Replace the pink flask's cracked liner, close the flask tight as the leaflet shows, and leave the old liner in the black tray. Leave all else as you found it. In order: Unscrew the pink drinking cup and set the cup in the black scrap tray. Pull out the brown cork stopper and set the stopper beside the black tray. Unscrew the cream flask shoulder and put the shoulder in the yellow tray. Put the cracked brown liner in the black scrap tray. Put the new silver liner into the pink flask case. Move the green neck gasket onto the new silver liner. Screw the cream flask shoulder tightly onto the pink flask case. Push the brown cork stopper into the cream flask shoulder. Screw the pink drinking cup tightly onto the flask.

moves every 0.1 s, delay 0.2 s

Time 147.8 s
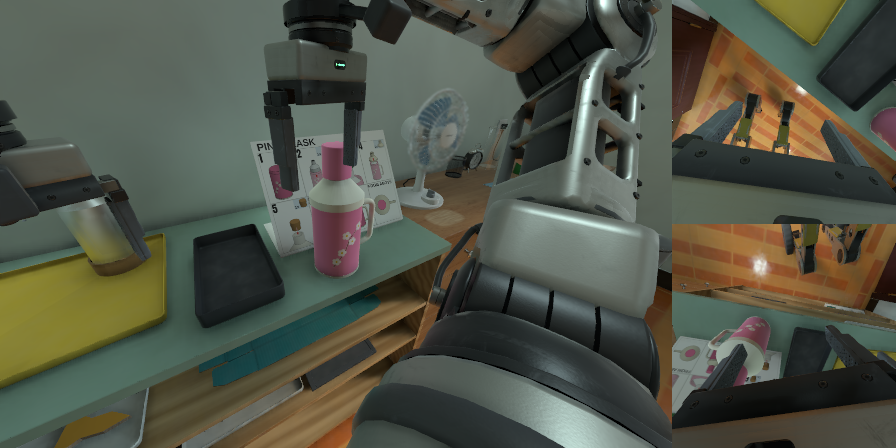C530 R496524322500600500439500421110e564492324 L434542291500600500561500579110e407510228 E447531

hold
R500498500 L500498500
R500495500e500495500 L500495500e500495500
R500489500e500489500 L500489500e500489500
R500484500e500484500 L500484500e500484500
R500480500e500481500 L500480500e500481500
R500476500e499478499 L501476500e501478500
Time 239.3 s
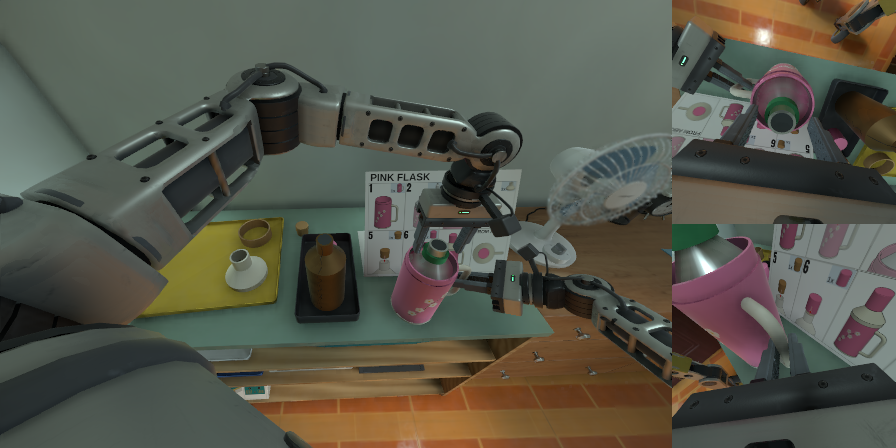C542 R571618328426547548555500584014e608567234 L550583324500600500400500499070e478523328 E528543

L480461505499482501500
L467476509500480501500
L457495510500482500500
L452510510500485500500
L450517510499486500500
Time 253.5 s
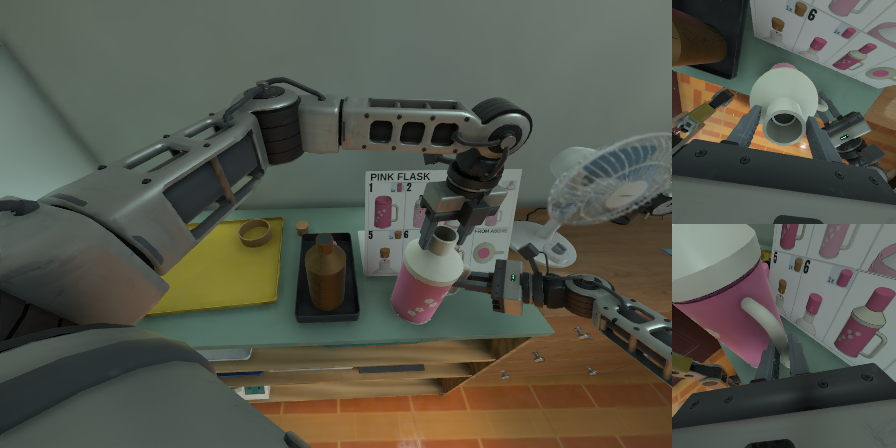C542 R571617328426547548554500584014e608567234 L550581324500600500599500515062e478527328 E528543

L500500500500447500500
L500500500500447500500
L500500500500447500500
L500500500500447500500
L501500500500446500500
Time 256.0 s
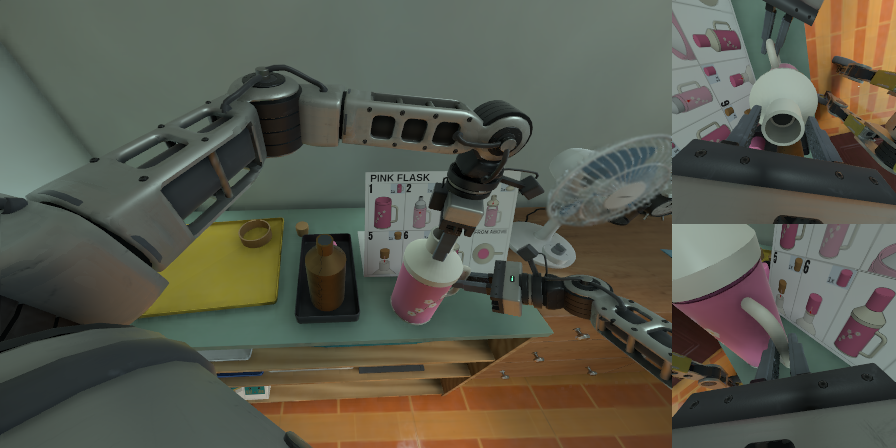C542 R571618328426547548554500584014e608567234 L550582324500600500460500409062e479523328 E528543

L500500499500500500490
L500500500500504500490
L500500500500523500490
L500500500500543500500
L500500500500552500500
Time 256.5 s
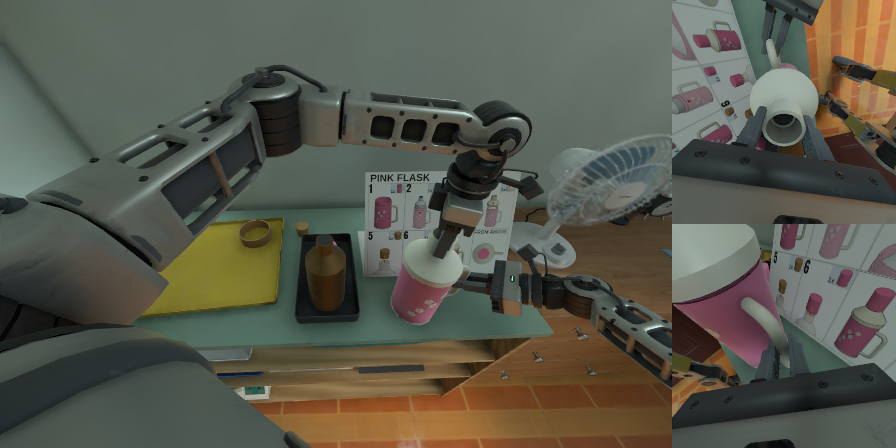C542 R571618328426547548554500584014e608567234 L550582324500600500458500409048e478524328 E528543

L500500501500553500500
L500500501500553500500
L500500500500553500500
L500500500500553500500
L500500500500554500500
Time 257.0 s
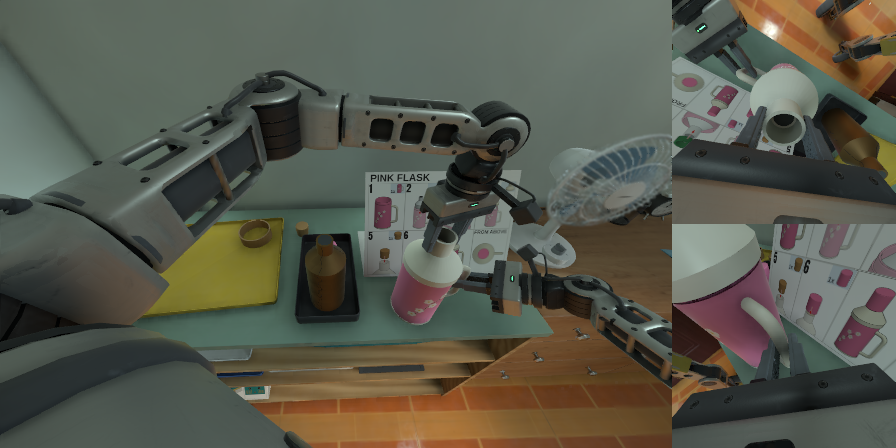C542 R571618328426547548554500584014e608567234 L550582324500600500402500479048e478525328 E528543

L500500500500554500500
L500500500500553500500
L500500500500553500500
L500500500500554500500
L500500500500554500500
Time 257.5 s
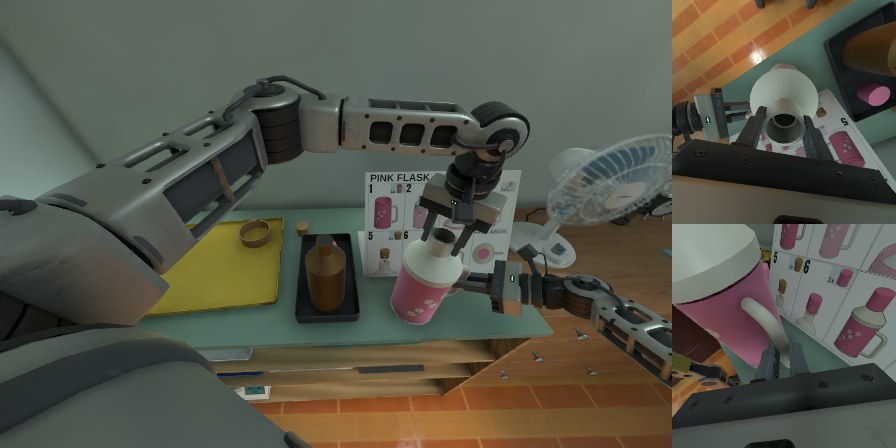C542 R571618328426547548554500584014e608567234 L550582324500600500431500573048e478527328 E528543

L500501500500553500500
L501501500500553500500
L501501500500554500500
L500501500500554500500
L500501500500553500500
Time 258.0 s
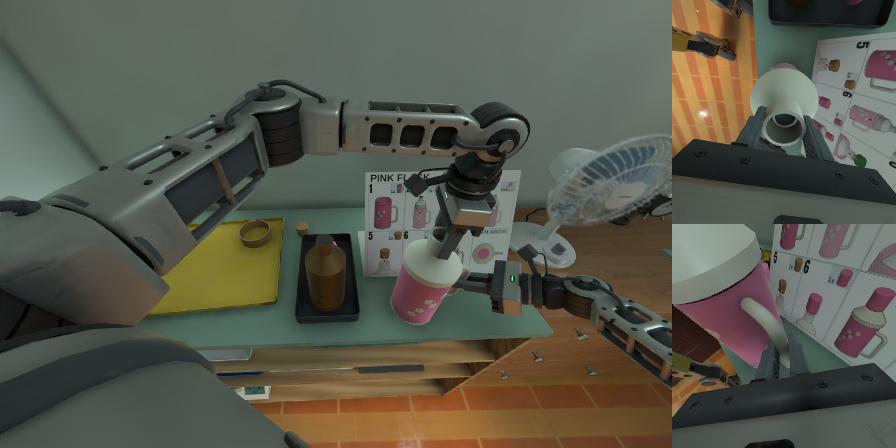C542 R571618328426547548554500584014e608567234 L550583324500600500526500597048e479528328 E528543

L500501500500553500500
L501501500500554500500
L501501500500554500500
L501501500500553500500
L501500500500553499500
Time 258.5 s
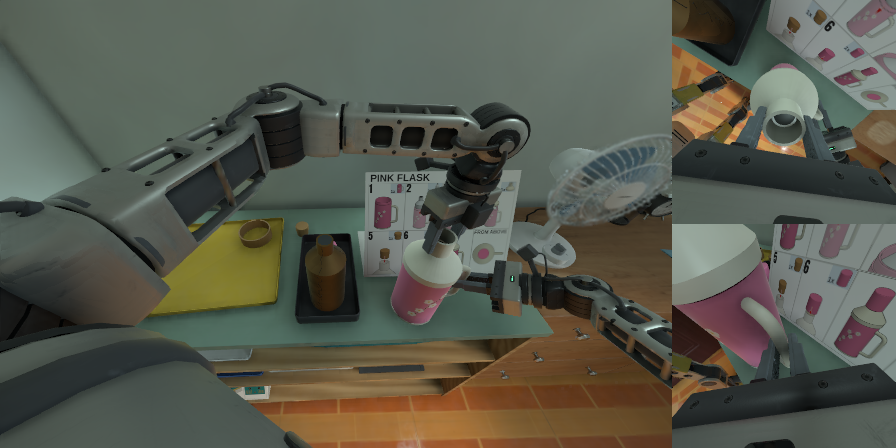C542 R571618328426547548555500584014e608567234 L550583324500600500596500528048e479528328 E528543

L500500500500554499500
L500500500500554499500
L501500500500553500500
L501500500500553500500
L500501500500550500500
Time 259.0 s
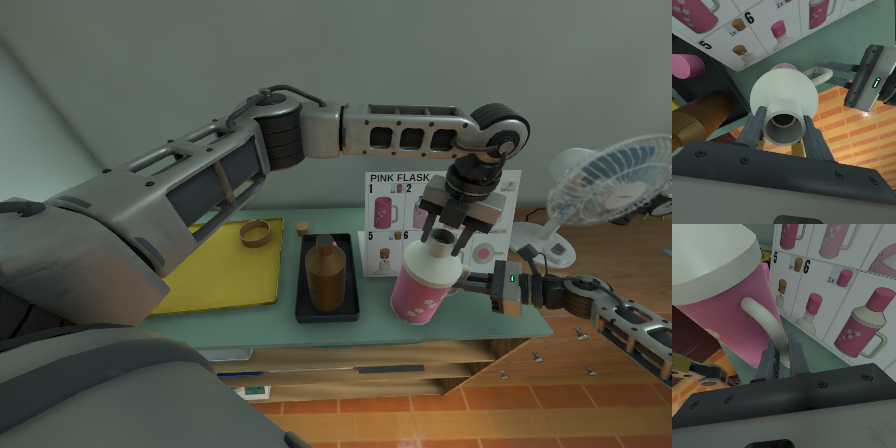C542 R571618328426547548554500584014e608567234 L550583324500600500574500433048e478529328 E528543

L500501500500531500500
hold
L500500500500502500500
hold
hold
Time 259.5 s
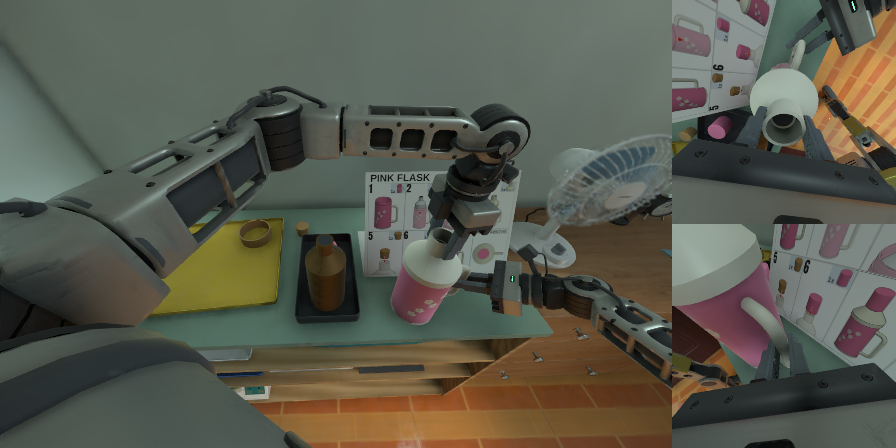C542 R571618328426547548554500584014e608567234 L550583324500600500515500401048e479529328 E528543

L500500500500499500514
hold
hold
hold
L501500501500497500500
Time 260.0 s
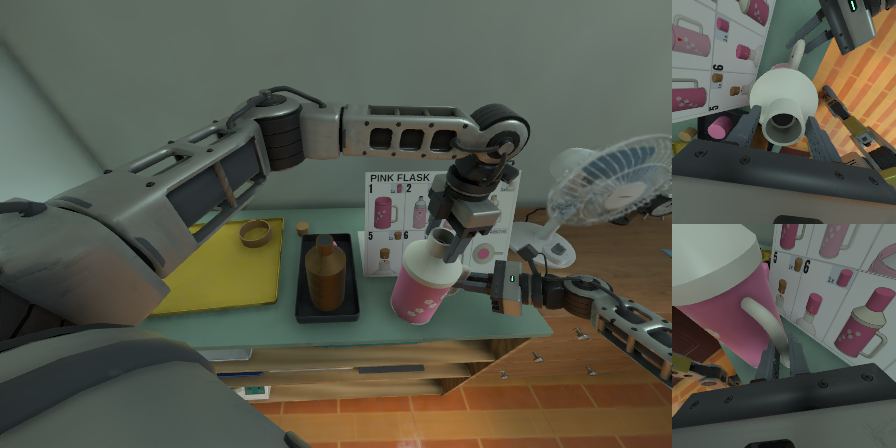C542 R571618328426547548554500584014e608567234 L550583324500600500515500401062e478529328 E528543

L501500501500478500500
L500500500500457500500
L500500500500448500500
L500501501500447500500
L500501500500447500500e499496500
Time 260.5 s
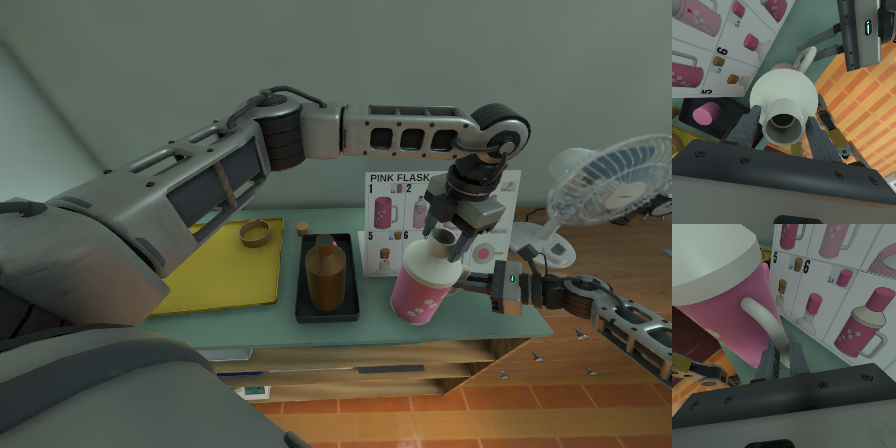C542 R571618328426547548554500584014e608567234 L550583324500600500547500412062e479529328 E528543

L500501500500447499500
L500500500500447499500
L500500500499450500500
L500500500499469500500
L500500500500490500500
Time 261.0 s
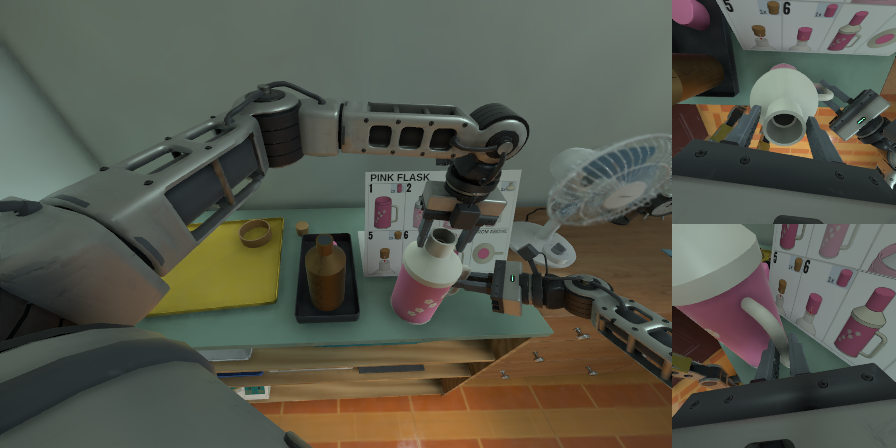C542 R571618328426547548554500584014e608567234 L550583324500600500600500493062e478528328 E528543

hold
hold
L501500501500500500460
L501500501500500500460
L500500500500500500460
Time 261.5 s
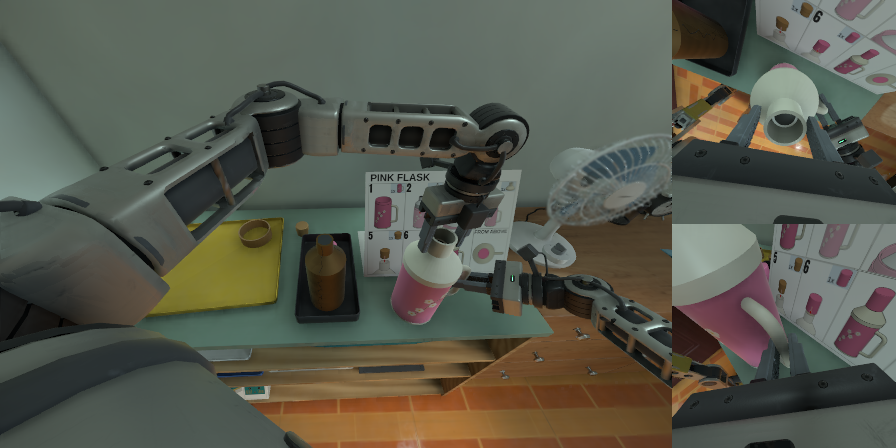C542 R571618328426547548555500584014e608567234 L550583324500600500598500521062e478528328 E528543

L500500500500500500490
L500500500500503500490
L500500500500519500490
L500500500500535500500
L500500500500542500500
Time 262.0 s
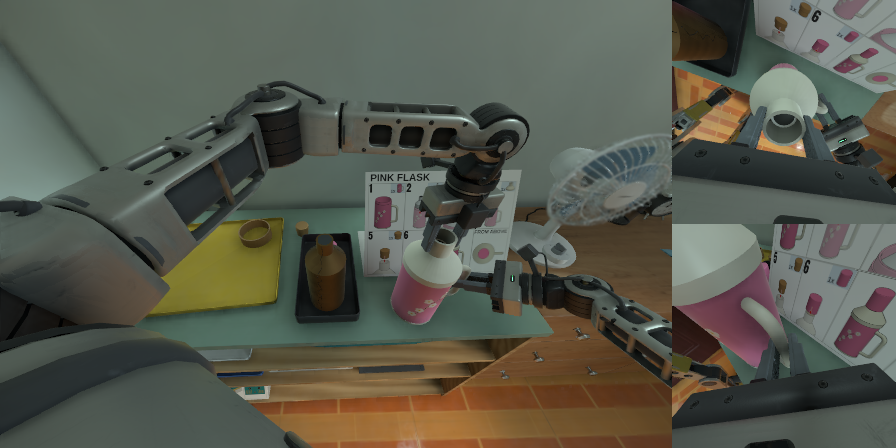C542 R571618328426547548554500584014e608567234 L550583324500600500599500515048e478528328 E528543

L500500500500543500500
L500500500500543500500
L500500500500543500500
L500500499500543500500
L500500499500541500500
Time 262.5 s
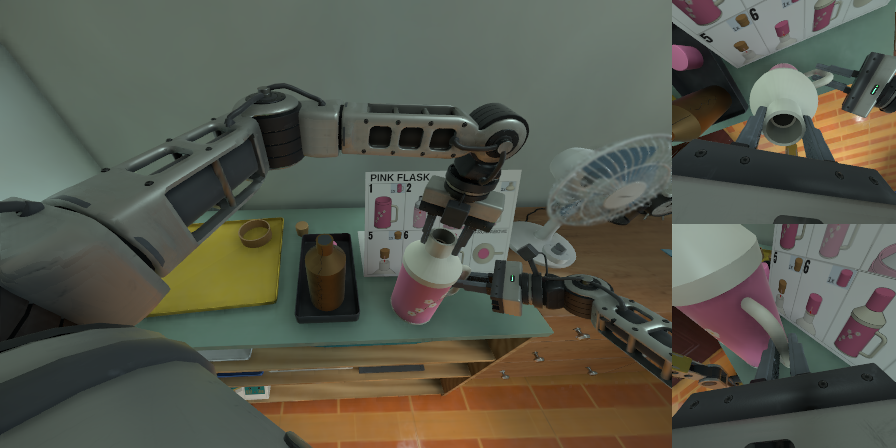C542 R571618328426547548554500584014e608567234 L550583324500600500580500440048e478529328 E528543

L500500499500527500500
hold
hold
hold
L501500499500510500500
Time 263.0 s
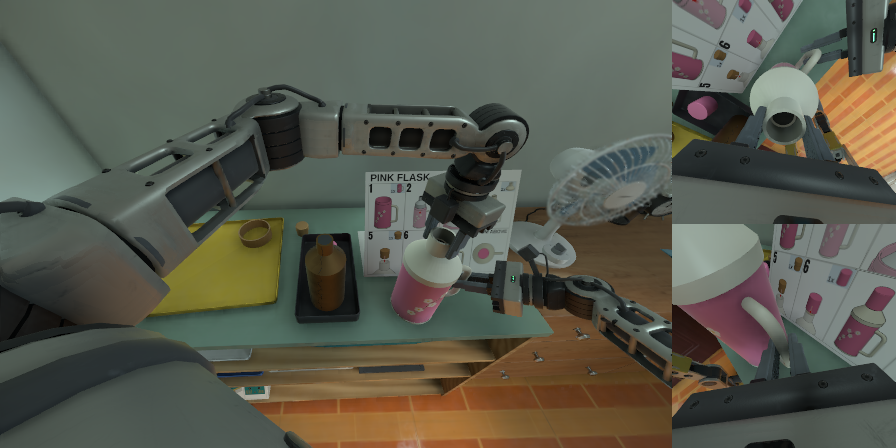C542 R571618328426547548555500584014e608567234 L550583324500600500545500411049e478529328 E528543

L501500499500517500500
L501500500500513500500
hold
hold
hold
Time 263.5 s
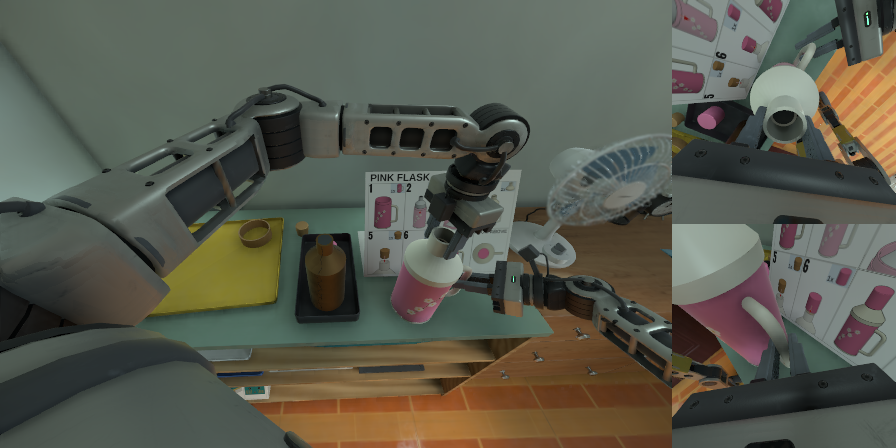C542 R571618328426547548555501584014e608567234 L550583324499600500531501405048e478529328 E528543

L500501499500509499500
L500501499500516499500
L500501499499513500500
hold
hold
